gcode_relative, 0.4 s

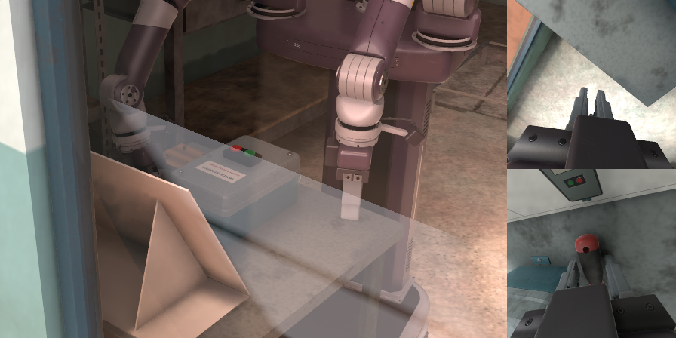R 560 -206 22, 4 26 -97, -16 -95 -26, 44. L 581 198 147, 0 0 -100, -96 -29 0, 15. Base. Camera 1707 577 827, -79 -39 -46, -45 89 2

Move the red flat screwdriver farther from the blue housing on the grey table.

T1 G91 G1 X0.4 Y-0.5 Z-0.7 A0.0 B0.0 C0.0 S3.7
